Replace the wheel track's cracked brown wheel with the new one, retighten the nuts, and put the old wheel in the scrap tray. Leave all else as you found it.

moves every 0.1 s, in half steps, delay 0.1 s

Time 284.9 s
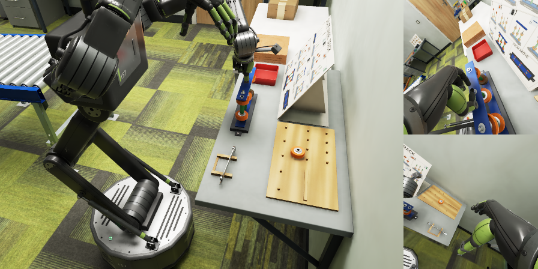C542 R500580428500600500596500473096t515488623i521606624m504606625r487607622l472604602e446570376 L536661508500600500485500401010t517471606i517435608m507456574r490460566l478461559e510585549

L500500502500602500500
L500500502500604500500
L502500502500604500500
L502502500500606500500e468524598
L502502500500604500500
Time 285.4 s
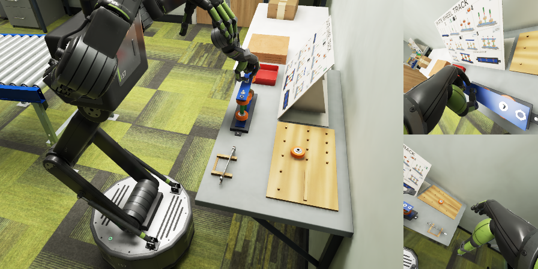C542 R500580428500600500596500473096t515488623i521606624m504606625r487607622l472604602e446570376 L536662508500600500412500452011t518471606i517435608m507456574r490460566l478461559e505583566

L500502500498602500500e455548600
L500502498498602500500
L502502498498596498500
L502500498498584498500
L500500500498572500500
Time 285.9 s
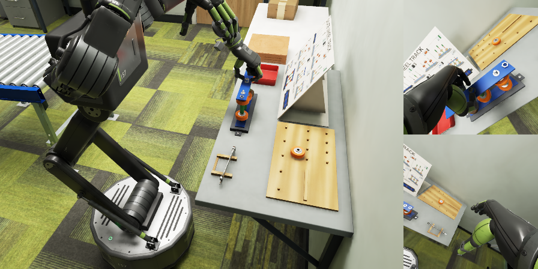C542 R500580428500600500596500473096t515488623i521606624m504606625r487607622l472604602e446570376 L537663508500600501410500544011t518471606i517435608m507456574r490460566l478461559e494593589

L500500500500566502500
L500500498500564500500
L500498498498564500500e503530505
L500498498498564500500e510552502
L498500498500570500500e517558493
